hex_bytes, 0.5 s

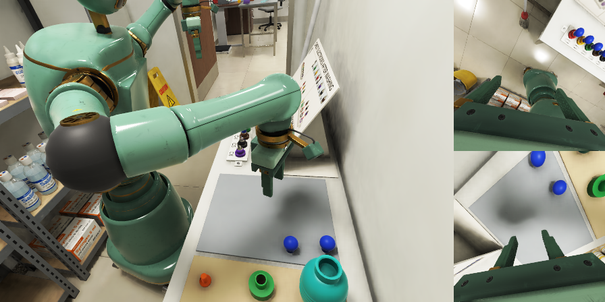R 63 395 383, 1 100 1, -54 1 -84, 49. L -137 240 972, 0 100 0, 10 0 -99, 110. Camera 489, -7 61 79, 99 11 0

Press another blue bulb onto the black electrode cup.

B51BA38A47FA808943986800800800800800800000
